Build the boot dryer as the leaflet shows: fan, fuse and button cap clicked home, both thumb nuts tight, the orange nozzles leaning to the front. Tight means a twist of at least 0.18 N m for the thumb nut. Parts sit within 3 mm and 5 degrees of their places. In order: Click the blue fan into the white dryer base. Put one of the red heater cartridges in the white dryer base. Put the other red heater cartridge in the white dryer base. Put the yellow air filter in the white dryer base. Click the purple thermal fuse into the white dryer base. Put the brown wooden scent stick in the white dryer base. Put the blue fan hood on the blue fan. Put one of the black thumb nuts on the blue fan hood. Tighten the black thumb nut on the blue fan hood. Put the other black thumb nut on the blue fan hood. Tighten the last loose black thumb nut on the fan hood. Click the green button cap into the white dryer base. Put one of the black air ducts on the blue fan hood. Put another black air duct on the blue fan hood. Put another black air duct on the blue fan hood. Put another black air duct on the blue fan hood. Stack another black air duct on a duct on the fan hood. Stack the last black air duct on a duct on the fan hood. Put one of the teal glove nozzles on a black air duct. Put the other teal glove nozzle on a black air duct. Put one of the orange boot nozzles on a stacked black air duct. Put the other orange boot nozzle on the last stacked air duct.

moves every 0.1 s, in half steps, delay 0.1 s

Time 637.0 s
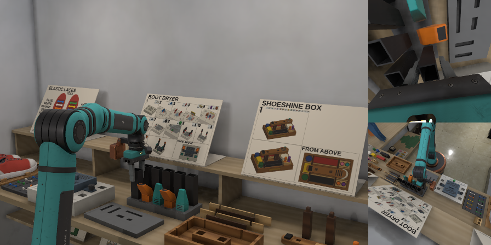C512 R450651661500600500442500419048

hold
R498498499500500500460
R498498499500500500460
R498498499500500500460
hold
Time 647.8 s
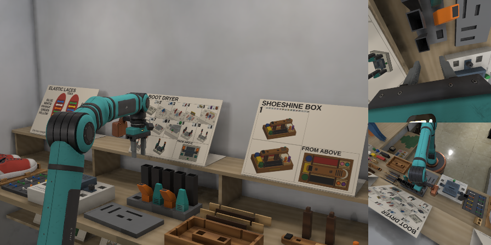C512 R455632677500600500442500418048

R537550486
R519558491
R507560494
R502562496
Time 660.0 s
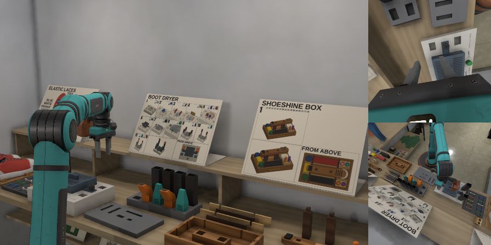C512 R421629674500600500443499418048

R623498482
R622496484
R622496484
R623496482
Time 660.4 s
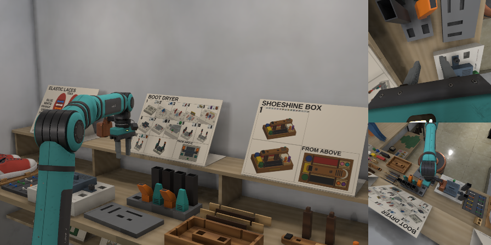C512 R443629671500600500443499418048

R624498480
R619500480
R607510483
R590520487503500499500
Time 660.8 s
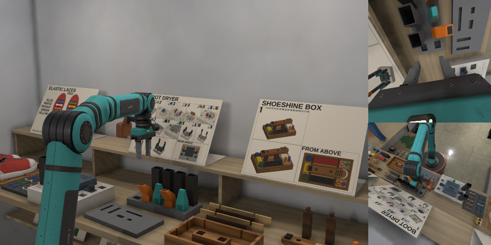C512 R462629668499600500443499418048

R564536490
R541548492
R519560498
R507566499
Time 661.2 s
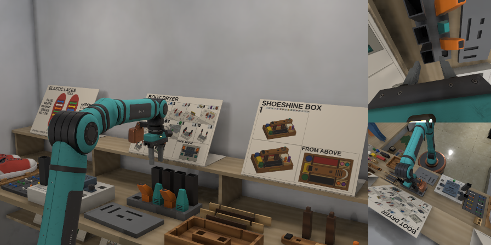C512 R471637667500600501443500418048

R501564498
R499560497
R498548499
R498534499
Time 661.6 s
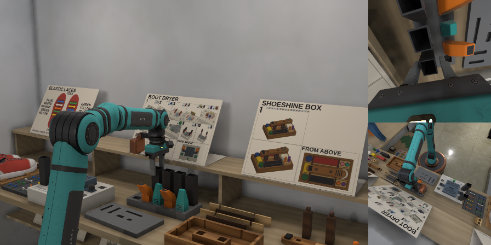C512 R471649667500600501443500418048

R498516499
hold
hold
hold
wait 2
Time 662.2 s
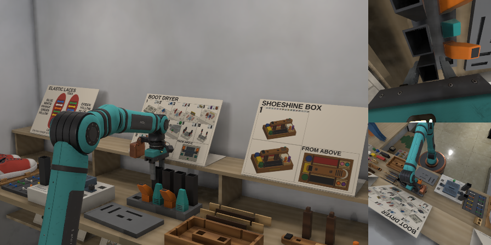C512 R471651667500600501443501418048

R498498499
R496498500
hold
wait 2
R501498498500500500460
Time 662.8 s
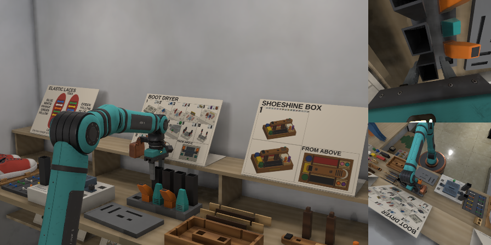C512 R471651667500600501443501418046

R499498497500500500460
R499498497500500500464
hold
hold
hold
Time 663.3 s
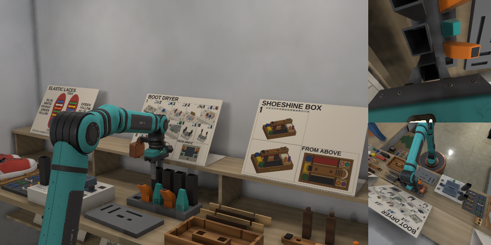C512 R471651667500600501443501418033

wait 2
R500490500
R500482500
R499472497
R499464497
R499456497
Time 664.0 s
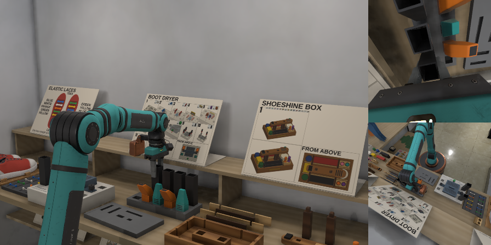C512 R471647667500600501443501418033

R498450499
R489438499
R474430499
R442434502
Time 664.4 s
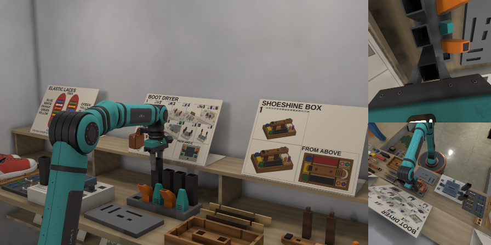C512 R469638667500600501443500418033

R410454505
R386474509
R377490509
R376498511499500502500
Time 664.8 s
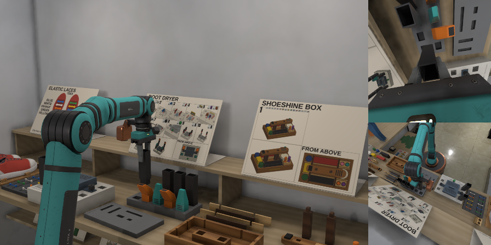C512 R452632669500600501443501418033

R376498511
R377498509
R378498507
R380498506500500500500
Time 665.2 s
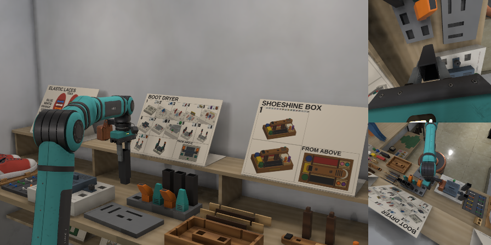C512 R430632671500600500443500418033

R388500508
R406506507
R429514505
R457520502
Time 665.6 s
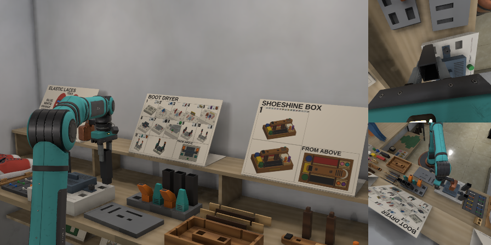C512 R413633672501600500443500418033

R480520500
R495512497
hold
hold
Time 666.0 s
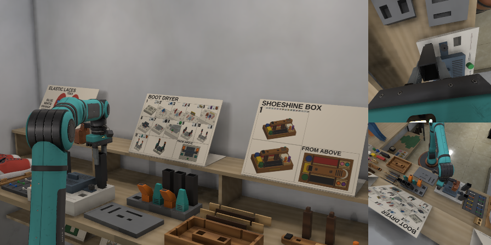C512 R410636673500600500443500418033

hold
hold
R501498498
hold
R503498497
R503498497
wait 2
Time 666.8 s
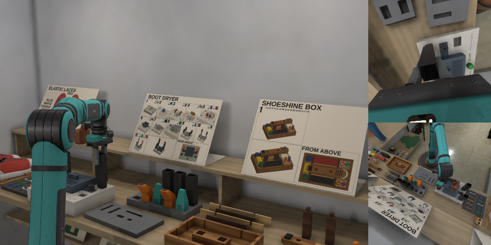C512 R410637672500600500443500418033

hold
R501500498499502502500
R503504499
R503508497
R502512496
R502510496
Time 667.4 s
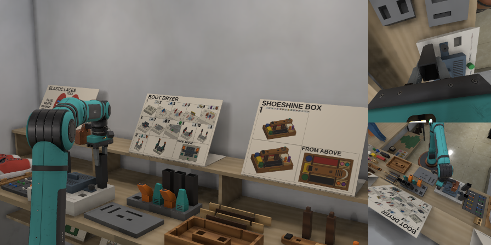C512 R410638673499600499442499418033

R501510498
R501506498
hold
hold
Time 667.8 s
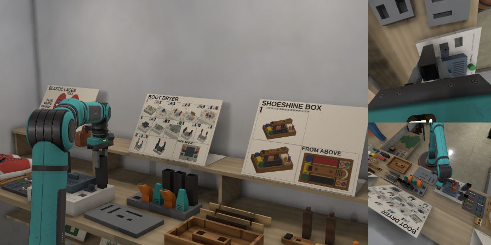C512 R410640673499600499442499418033

hold
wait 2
R501502498
R501506498
R501510498
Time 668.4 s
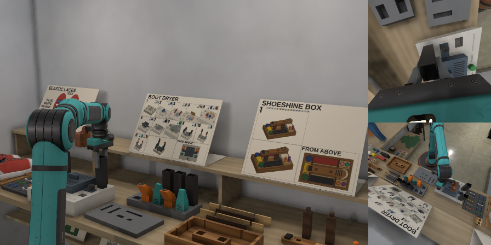C512 R410641673499600499442499418033

R501512498
R501512498
R501512498
hold
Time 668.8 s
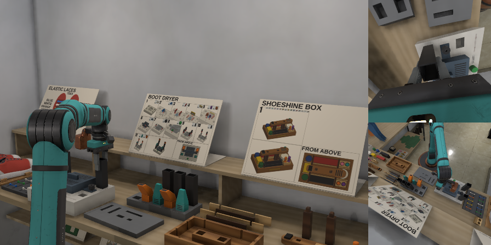C512 R410643673499600499442499418033

hold
R501502498500500500515
hold
hold
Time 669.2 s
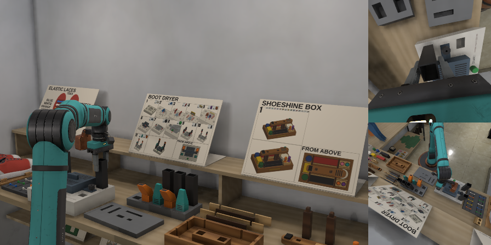C512 R410644673499600499442499418048

hold
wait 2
R501488498
R502478496
R502456496
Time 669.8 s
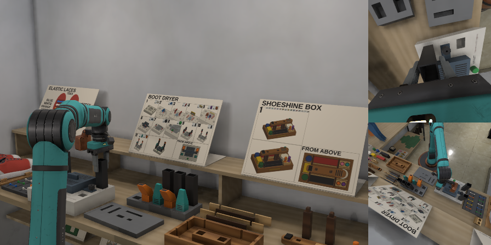C512 R410643673499600499442499418048

R504440495
R527428495
R553432491
R589452484
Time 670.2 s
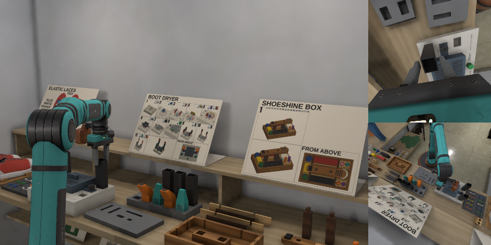C512 R413633672499600500442499418048

R609476478
R624494474
R626500475
R628500476
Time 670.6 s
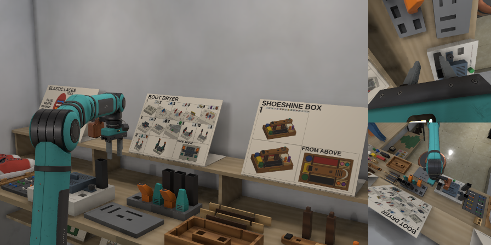C512 R434629668499600500442499418048

R628498476
R628496476501500498500
R626498475
R625498477
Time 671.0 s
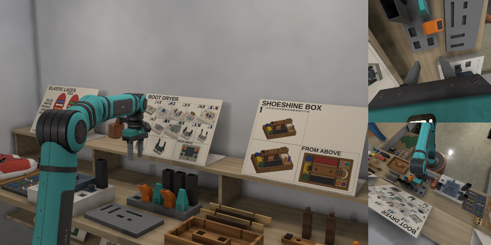C512 R457629664499600500442499418048

R624500476
R611506479
R595518480
R567536485
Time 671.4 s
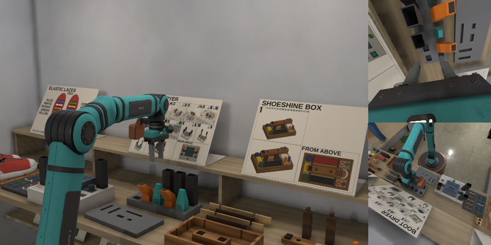C512 R475630661499600500442499418048

R543552489
R521560492
R508562497
R501564498501500498500
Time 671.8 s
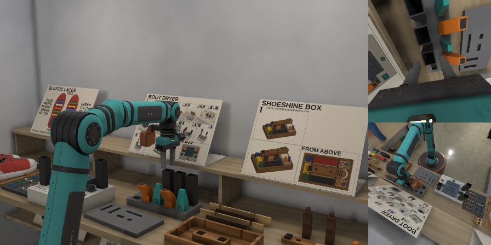C512 R483639659499600500442499418048

R496560498
R497550497
R497534497
hold
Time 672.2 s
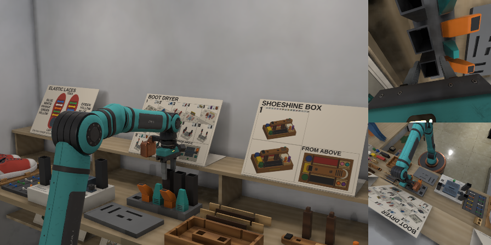C512 R483650659500600500442500418048

R498504499
R498498499
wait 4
R496496498
hold
hold
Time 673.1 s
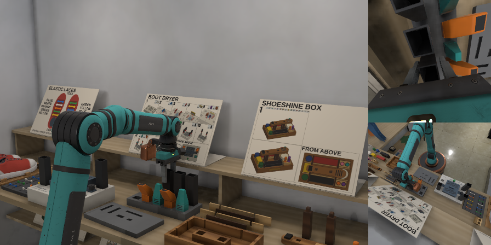C512 R483651659500600500442500418048

hold
R498498499500500500460
R498498499500500500460
R498498499500500500460
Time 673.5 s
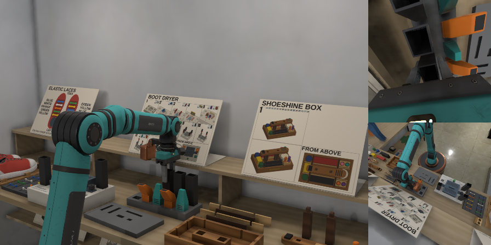C512 R483651659500600500442500418033

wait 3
R498490499
R498482499
R496470498
R497462497
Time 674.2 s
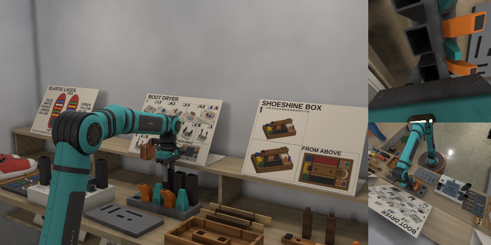C512 R483650659500600500442500418033

R499452497
R499446497
R499430497
R496414498
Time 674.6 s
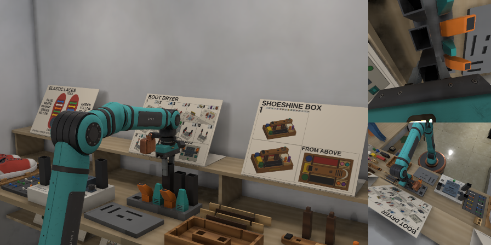C512 R483641659500600500442500418033

R492396498
R479390497
R446412493
R413444488
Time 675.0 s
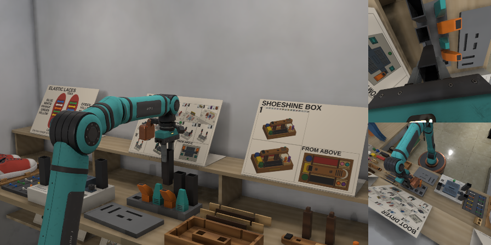C512 R481625659500600500442500418033

R386474485
R374490486
R372498485
R372498485
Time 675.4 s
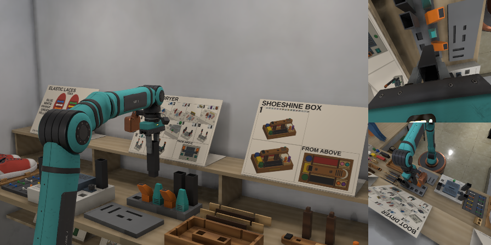C512 R462620657500600500442500418033

R374498486
R373496483
R375496484
R375496484
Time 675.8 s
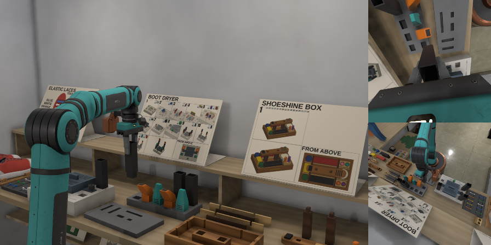C512 R440620654500600500442500418033

R374498486499498502500
R373500488
R375498489
R378500488
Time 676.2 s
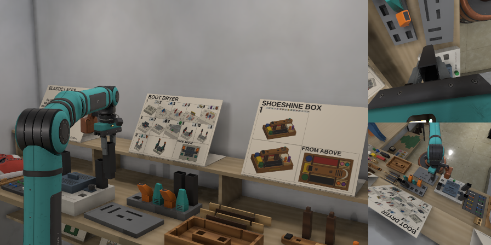C512 R415620652500600500443500418033

R391510487
R409522487
R436538490
R459550492
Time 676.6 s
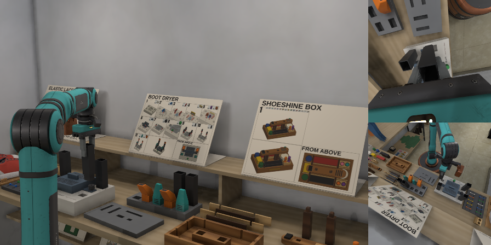C512 R399623650500600500443500418033

R480558495
R491556496
R497546497
R499532497
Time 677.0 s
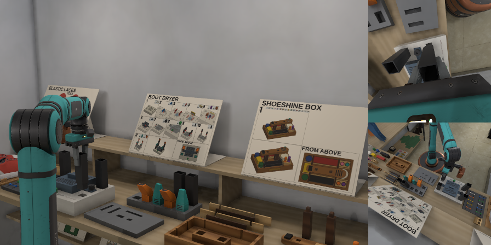C512 R395633650500600499443499418033

R501514498
hold
hold
hold
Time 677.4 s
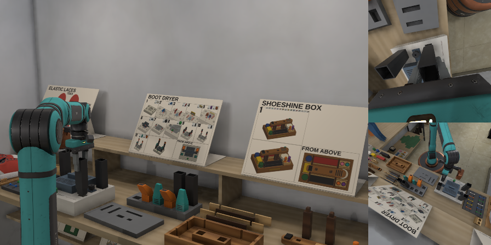C512 R395636650500600500443499418033

R501498498
hold
R503500497
hold
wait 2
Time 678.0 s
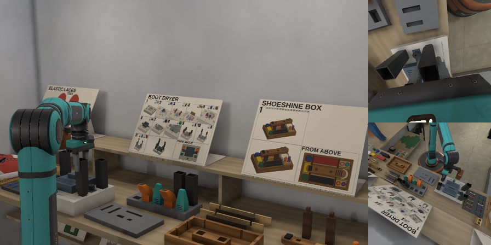C512 R395637650500600500443499418033

hold
R502500496
R502504496
R502510496
R499512497
R499512497
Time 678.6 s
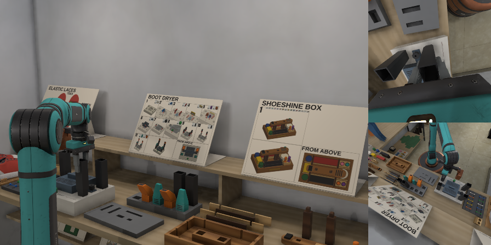C512 R395638650500600500443499418033

R501510498
hold
hold
R502498496
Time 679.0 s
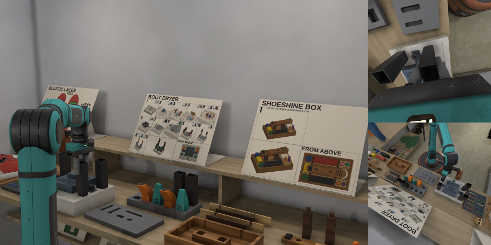C512 R395640650500600500443499418033

hold
hold
hold
R501500498
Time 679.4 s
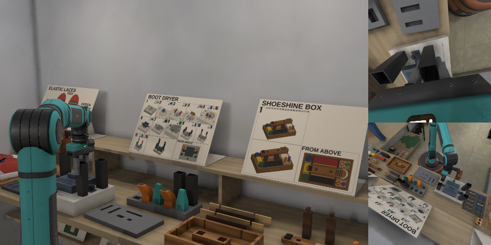C512 R395640649499600500443500418033

R501504498
R501508498
R501510498
R501510498
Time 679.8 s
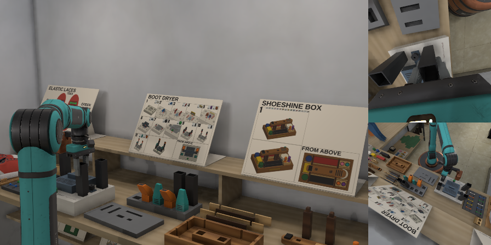C512 R395642650499600500443499418033

R501510498
R501510498
R501508498
hold
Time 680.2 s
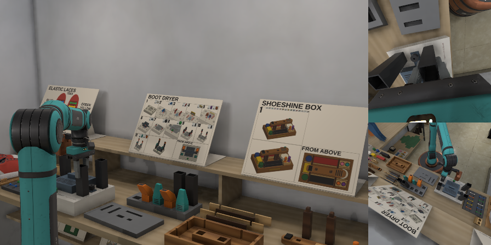C512 R395644650500600500443499418033

hold
R501502498500502500515
hold
hold
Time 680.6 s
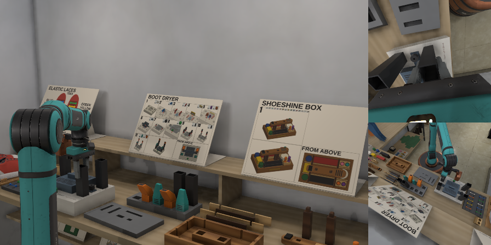C512 R395644650500600500442500418048

hold
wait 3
R502490496
R502480496
R502460496
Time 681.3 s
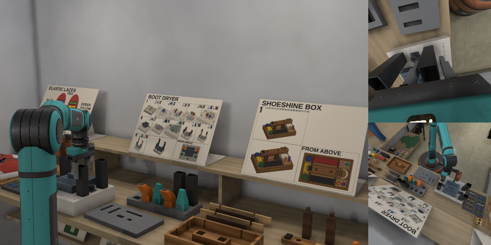C512 R395642649500600500442499418048

R503442499
R518428499
R538428498
R573448499
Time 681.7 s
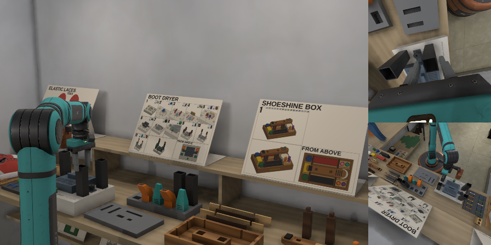C512 R399631650499600500442500418048

R602472499
R621492501
R625498501501500498500
R626500499
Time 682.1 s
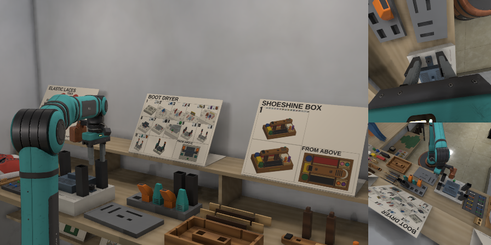C512 R417629650499600500442499418048

R626500499
R626500499
R625498501
R623498500
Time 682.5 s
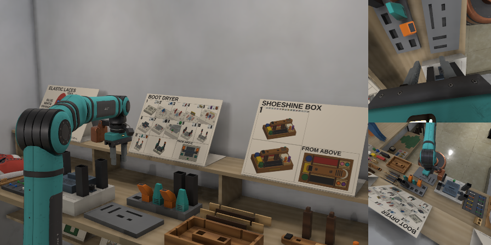C512 R439629650499600500442500418048

R623498500
R623498500
R625498501
R624498502
